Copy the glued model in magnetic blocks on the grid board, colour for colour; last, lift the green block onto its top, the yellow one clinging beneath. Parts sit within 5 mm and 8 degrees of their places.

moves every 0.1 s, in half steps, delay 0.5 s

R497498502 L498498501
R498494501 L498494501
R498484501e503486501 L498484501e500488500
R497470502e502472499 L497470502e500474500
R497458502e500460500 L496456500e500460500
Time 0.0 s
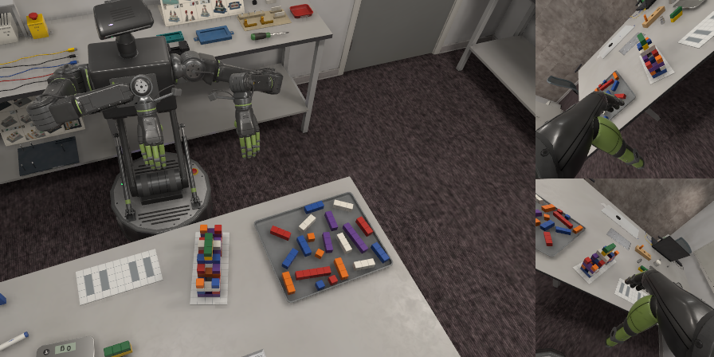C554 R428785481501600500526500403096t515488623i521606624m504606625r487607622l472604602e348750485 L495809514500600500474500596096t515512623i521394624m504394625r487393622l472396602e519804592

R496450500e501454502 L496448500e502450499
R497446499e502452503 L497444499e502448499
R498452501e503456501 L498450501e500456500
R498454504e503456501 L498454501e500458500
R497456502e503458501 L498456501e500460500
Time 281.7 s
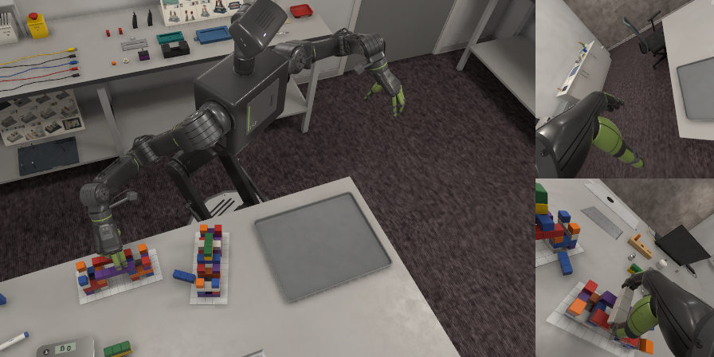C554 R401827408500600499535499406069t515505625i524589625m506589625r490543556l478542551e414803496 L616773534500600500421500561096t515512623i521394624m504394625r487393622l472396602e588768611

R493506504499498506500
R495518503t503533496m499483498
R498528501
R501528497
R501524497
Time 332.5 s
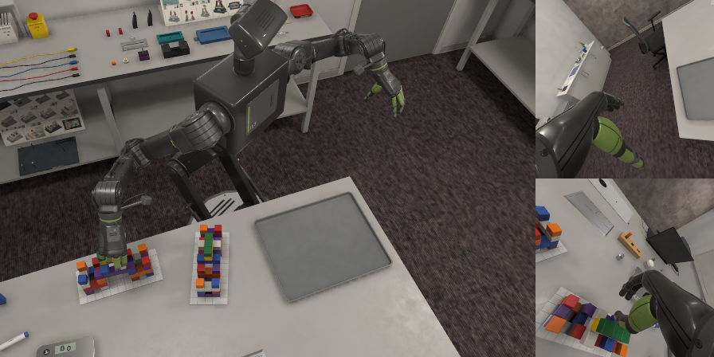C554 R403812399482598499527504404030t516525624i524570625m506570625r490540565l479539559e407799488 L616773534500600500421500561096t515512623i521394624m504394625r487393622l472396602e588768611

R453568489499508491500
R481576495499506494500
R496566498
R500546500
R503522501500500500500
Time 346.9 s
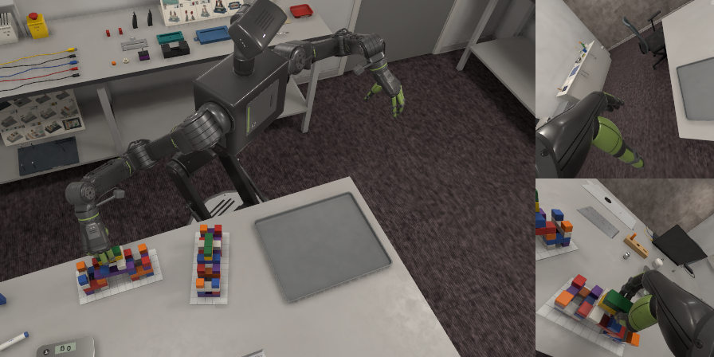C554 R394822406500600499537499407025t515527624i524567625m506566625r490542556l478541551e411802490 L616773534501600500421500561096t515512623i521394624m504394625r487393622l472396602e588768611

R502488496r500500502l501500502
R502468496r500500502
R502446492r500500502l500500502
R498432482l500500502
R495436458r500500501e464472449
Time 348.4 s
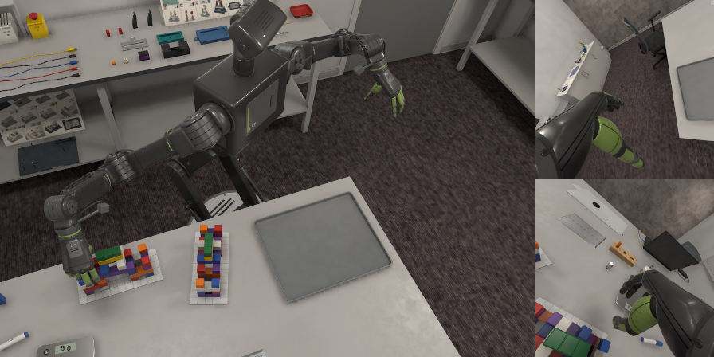C554 R391804381501600500536500407042t515518624i524575626m506576626r490540566l479539559e399791467 L616773534501600500421501561096t515512623i521394624m504394625r487393622l472396602e588768611

hold
hold
hold
hold
hold
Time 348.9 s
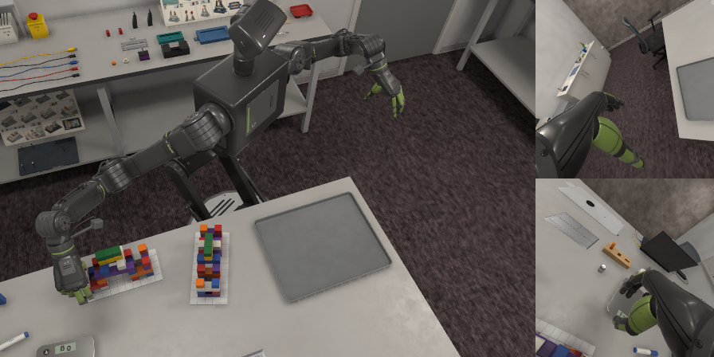C554 R390803370501600500536500407042t515518624i524575626m506576626r490540566l479539559e398787456 L616773534501600500421500561096t515512623i521394624m504394625r487393622l472396602e588768611

hold
hold
hold
hold
hold
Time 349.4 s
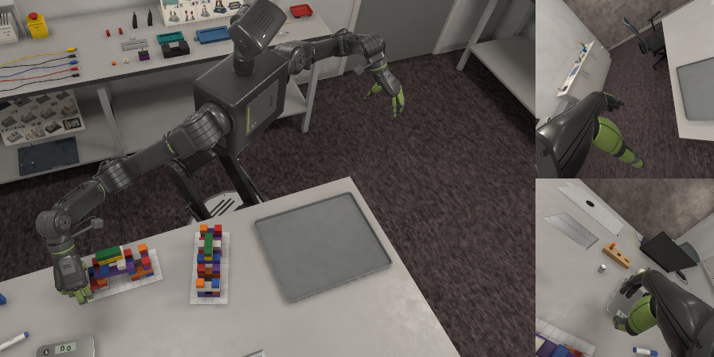C554 R390803370500600499536499407042t515518624i524575626m506576626r490540566l479539559e398787456 L616773534501600500421500561096t515512623i521394624m504394625r487393622l472396602e588768611

hold
hold
hold
hold
hold
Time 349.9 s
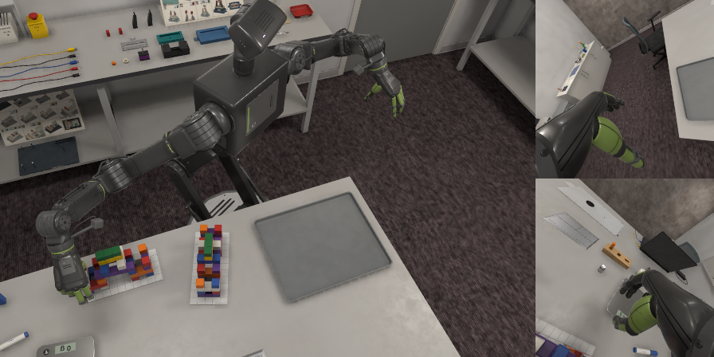C554 R390803370500600499536499407042t515518624i524575626m506576626r490540566l479539559e398787456 L616773534501600500421500561096t515512623i521394624m504394625r487393622l472396602e588768611

done
